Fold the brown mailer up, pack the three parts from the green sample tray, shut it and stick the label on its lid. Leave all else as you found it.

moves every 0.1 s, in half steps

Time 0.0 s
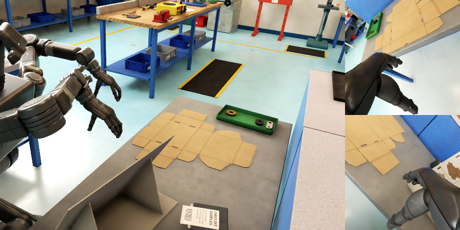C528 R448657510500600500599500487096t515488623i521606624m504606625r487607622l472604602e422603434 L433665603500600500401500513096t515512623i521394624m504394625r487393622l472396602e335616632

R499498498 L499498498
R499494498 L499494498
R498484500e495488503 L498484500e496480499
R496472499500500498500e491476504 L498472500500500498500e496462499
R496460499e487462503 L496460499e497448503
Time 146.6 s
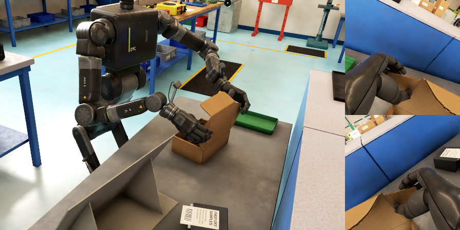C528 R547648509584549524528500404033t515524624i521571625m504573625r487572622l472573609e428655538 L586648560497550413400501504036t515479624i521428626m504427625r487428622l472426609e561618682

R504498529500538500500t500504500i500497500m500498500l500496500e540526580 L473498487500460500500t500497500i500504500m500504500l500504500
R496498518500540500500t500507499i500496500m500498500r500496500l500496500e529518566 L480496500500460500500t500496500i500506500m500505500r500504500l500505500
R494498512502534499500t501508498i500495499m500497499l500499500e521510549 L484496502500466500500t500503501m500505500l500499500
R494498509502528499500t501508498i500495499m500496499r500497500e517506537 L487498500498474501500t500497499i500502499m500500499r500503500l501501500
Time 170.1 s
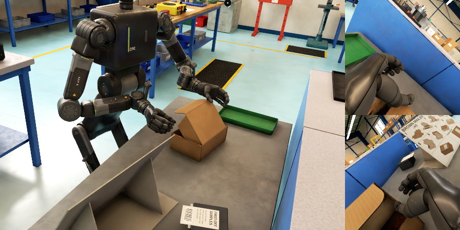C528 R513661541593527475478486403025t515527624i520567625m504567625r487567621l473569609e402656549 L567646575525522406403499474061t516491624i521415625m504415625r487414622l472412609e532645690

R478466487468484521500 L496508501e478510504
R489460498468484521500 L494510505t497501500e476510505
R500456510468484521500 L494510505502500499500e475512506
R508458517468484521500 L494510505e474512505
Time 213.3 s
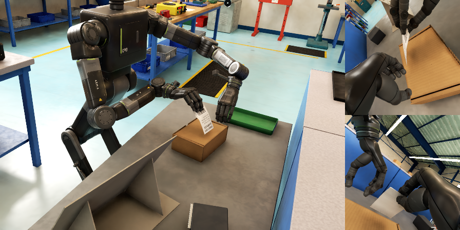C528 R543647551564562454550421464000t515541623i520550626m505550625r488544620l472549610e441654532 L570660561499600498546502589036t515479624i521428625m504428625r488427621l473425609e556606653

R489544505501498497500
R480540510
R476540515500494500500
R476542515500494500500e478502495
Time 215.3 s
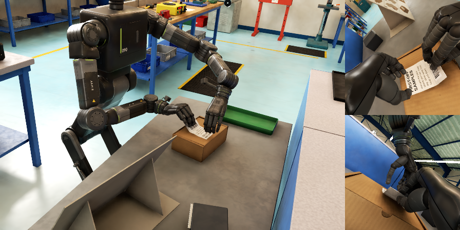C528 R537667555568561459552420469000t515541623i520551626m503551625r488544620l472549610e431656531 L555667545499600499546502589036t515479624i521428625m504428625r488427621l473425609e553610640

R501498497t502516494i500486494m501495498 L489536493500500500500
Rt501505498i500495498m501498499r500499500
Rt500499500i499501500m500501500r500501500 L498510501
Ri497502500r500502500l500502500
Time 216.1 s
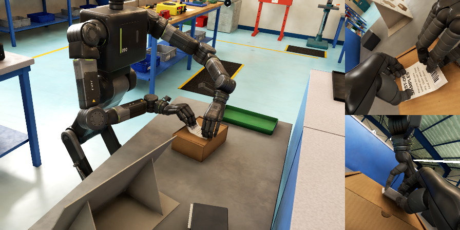C528 R537667555568561459552421468002t515537624i520555626m503554625r488548620l472552609e431656531 L554671544499600499546501589036t515479624i521428625m504428625r488427621l473425609e552611639

Rt499485500i500511500m501511500r500513501l500514500 Lm500499501
Rt499486500l500508500 Lt499499501
Rt499491500r500507501l501505499
Ri501501500
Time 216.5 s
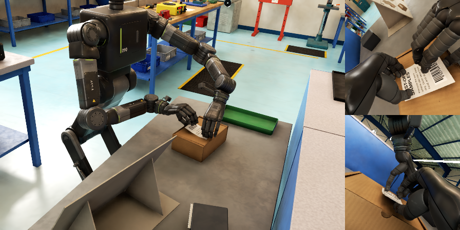C528 R538667555568561459552421468028t516522624i520565626m504565625r488562621l472565610e432656531 L554671544499600499546501589036t515479625i521428625m504428626r488427621l473425609e552611639

R497498502 Lt499499500
R485496509t499499501
R472494519t499501501 Lm500499500
R460494527t499504501
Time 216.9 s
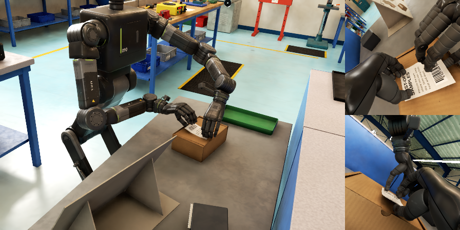C528 R535667557568561459552421468030t515520624i521566626m504565625r488565622l473568609e430656531 L554671544499600499546501589036t515479625i521428625m504428626r488427621l473425609e552611639

R454492524t501500500i500506500m500506500r500507500l500506500e475504501
R441482492t500494500i500511500m500512501r500512500l500511500e458494474 L496508505t499499499
R428472452t500494500r500510500e438480444 L489506509
R427464423m500506500r500506500e426468426 L475506517m500501500
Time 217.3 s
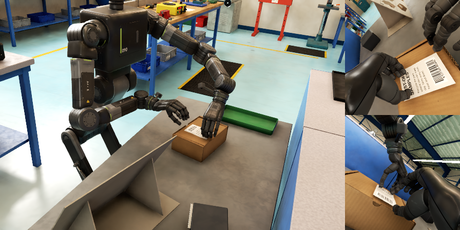C528 R524664556568561459552421468042t515518625i521575626m504575626r488575622l472577609e422655527 L553671544500600499546501589036t513478624i521428625m504427625r488427621l473425609e552611639

R430460414t500499500e426456418 L462506526
R436458410e429448419 L454506533
R440458417e433440426 L454506535t502500500
R450464430e443444439 L455506537t504501501
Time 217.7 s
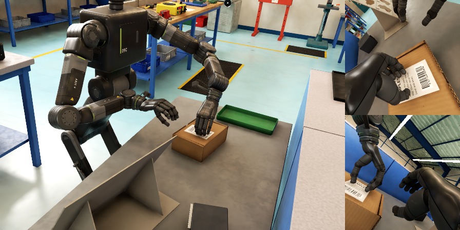C528 R511656539568561459552421468045t515517625i521576626m504576625r488577622l472579609e408645511 L546671549500600498546502589034t512477623i521428625m504428625r488427621l473425609e553612646

R462470446e457452453 L455506537
R479484470 L455506534t503502501m500499500
R491492489 L459506532
L472506524
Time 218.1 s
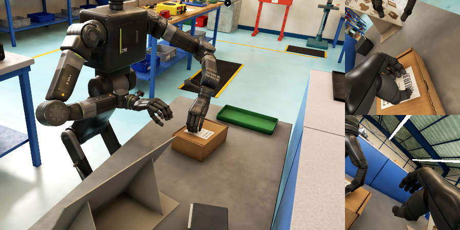C528 R506652531568561459552421468045t515517625i521576626m504576625r488577622l472579609e402639505 L537671555500600498546502589035t515478624i521428625m504428625r488427621l473425609e553612652

L487510513
hold
hold
hold
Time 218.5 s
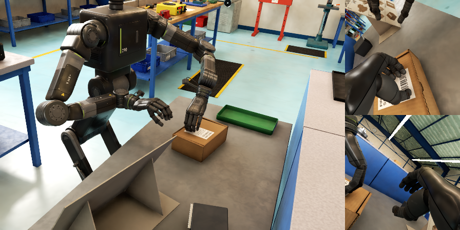C528 R506652531568561459552421468045t515517625i521576626m504576625r488577622l472579609e402639505 L536671556500600499546501589036t514478624i521428625m504427625r488427621l473425609e553613653

hold
R503500501 Lt504502501
hold
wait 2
R501498502 L500492504
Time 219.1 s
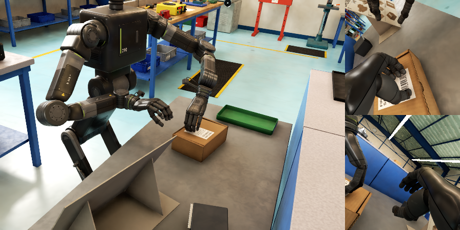C528 R506652531568561459552421468045t515517625i521576626m504576625r488577622l472579609e402639505 L536671556500600499546501589036t514479625i521428625m504427625r488427621l473425609e553612653

L505472509t504505500i500497500m500497500r500497500l500497500
L521446527t502509500i500493500m500493500r500493500l500493500e513468529
L539432551t498506499e515456554
L552438574
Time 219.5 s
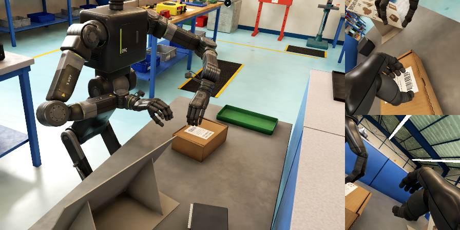C528 R506652531568561459552421468045t515517625i521576626m504576625r488577622l472579609e402639505 L540663560499600499546501589049t518486625i521422625m504422625r488422621l473420609e555607658

L560454585t497500500
L560472585
L552482576
L531492547
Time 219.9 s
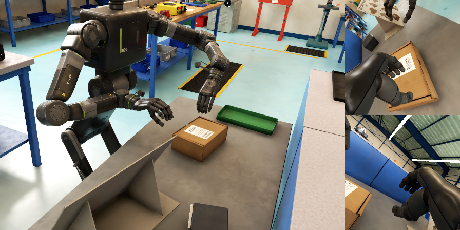C528 R506652532568561459552421468045t515517625i521576626m504576625r488577622l472579609e402639505 L551657577499600498546502589050t515486625i521421625m504421625r488420621l473419609e554603673

hold
hold
hold
L500498500
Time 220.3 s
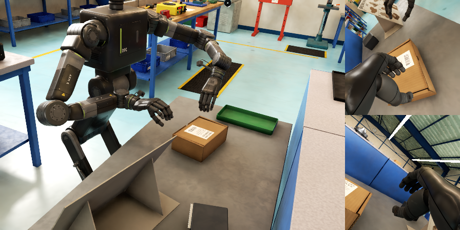C528 R506652531568561459552421468045t515517625i521576626m504576625r488577622l472579609e402639505 L552656579499600498546502589050t515486625i521421625m504421625r488420621l473419609e554603675

hold
hold
L502498499
L501500497
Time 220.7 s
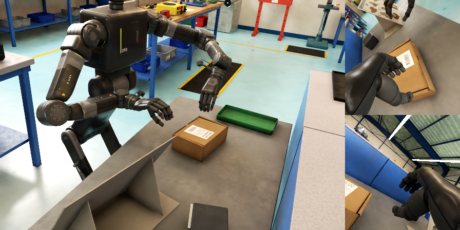C528 R506652532568561459552421468045t515517625i521576626m504576625r488577622l472579609e402639505 L553656579499600499546502589050t515486625i521421625m504421625r488420621l473419609e554602675

L501500497
hold
hold
hold
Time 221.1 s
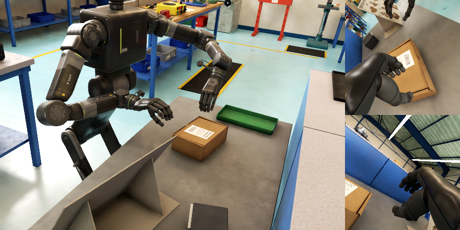C528 R506652532568561459552421468045t515517625i521576626m504576625r488577622l472579609e402639505 L553656579499600499546502589050t515486625i521421625m504421625r488420621l473419609e554603675

hold
hold
hold
hold
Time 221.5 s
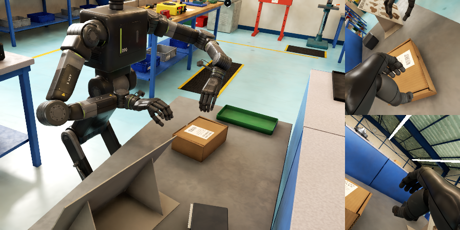C528 R506652532568561459552421468045t515517625i521576626m504576625r488577622l472579609e402639505 L553656579499600499546502589050t515486625i521421625m504421625r488420621l473419609e554603675

done
